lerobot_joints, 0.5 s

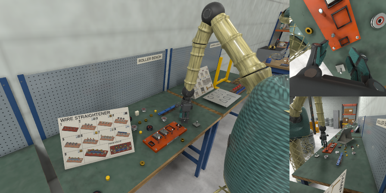R joints 140 19 -18 134 -48 -4 -4, 473 -408 108, 1 0 -100, 45 -89 1, 64. Torso joints 775. Base. Camera 290 603 808, 41 -79 -46, -88 -47 2
{"j1.pos": 140.5, "j2.pos": 19.0, "j3.pos": -17.5, "j4.pos": 134.0, "j5.pos": -48.2, "j6.pos": -3.8, "j7.pos": -4.0, "grip.pos": 57, "t1.pos": 774.9, "forward.pos": 0.0, "left.pos": 0.0, "turn_left.pos": 0.0}

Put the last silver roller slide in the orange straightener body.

{"j1.pos": 142.1, "j2.pos": 25.0, "j3.pos": -31.2, "j4.pos": 135.8, "j5.pos": -69.1, "j6.pos": 1.5, "j7.pos": -26.3, "grip.pos": 57, "t1.pos": 774.7, "forward.pos": 0.0, "left.pos": 0.0, "turn_left.pos": 0.0}
